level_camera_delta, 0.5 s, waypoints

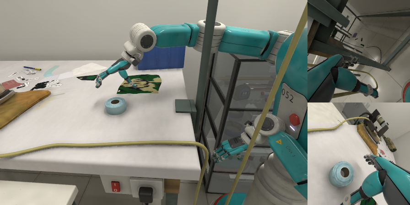R -116 211 427, -4 99 -12, -100 -4 -1, 63, tips 10 -24 70, 14 87 70, 3 87 72, -8 86 70, -20 81 57. L 221 426 347, 0 100 0, 100 0 -8, 63, tips 10 8 81, 14 -69 82, 3 -70 83, -8 -70 80, -19 -69 68. Camera 1058, -2 52 85, 100 3 0

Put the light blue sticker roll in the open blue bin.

R491548490500499500500t500506505i500493505m500492506r500495504l501497503 L500500500
